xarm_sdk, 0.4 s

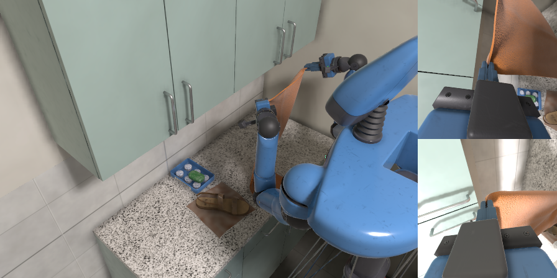R 477 -486 1456, 92 6 -39, -39 -4 -92, 3. L 478 -124 1453, 66 -71 -23, -29 4 -96, 3. Camera -166 847 2271, 52 -54 -66, -74 -68 -3
right.set_servo_cartesian([476.8, -486.1, 1456.5, -112.8, -0.7, -86.0])
right.set_gripper_position(27)
left.set_servo_cartesian([478.1, -123.9, 1452.7, -103.7, -10.2, -134.6])
left.set_gripper_position(24)

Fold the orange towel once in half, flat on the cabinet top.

right.set_servo_cartesian([447.0, -488.8, 1553.5, -107.6, 1.0, -87.3])
right.set_gripper_position(7)
left.set_servo_cartesian([451.3, -123.2, 1551.2, -96.1, -6.6, -143.6])
left.set_gripper_position(0)
